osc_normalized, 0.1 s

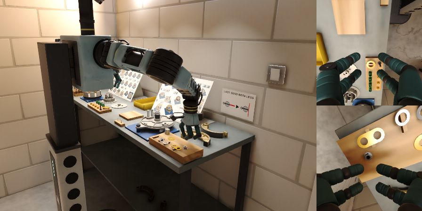R 345 -376 76, 0 0 -100, 36 93 0, 17, tips 19 -15 108, 19 18 108, -19 18 108, -19 -19 108. L 303 334 200, 0 0 -100, -100 -2 0, 32, tips 19 24 131, 19 -24 131, -19 -24 131, -19 23 131. Base. Camera -319 -1090 527, 55 79 -29, 82 -57 0

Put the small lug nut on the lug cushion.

[-0.003, -0.002, -0.015, 0.000, 0.000, 0.000, 0.81, 0.000, 0.015, -0.007, 0.000, -0.031, -0.014, 0.000, -0.024, -0.014, 0.000, 0.024, -0.014, 0.000, 0.000, 0.000, 0.000, 0.000, 0.000, 0.43, 0.000, 0.000, 0.000, 0.000, 0.000, 0.000, 0.000, 0.000, 0.000, 0.000, 0.000, 0.000, 0.000, 0.000, 0.000]
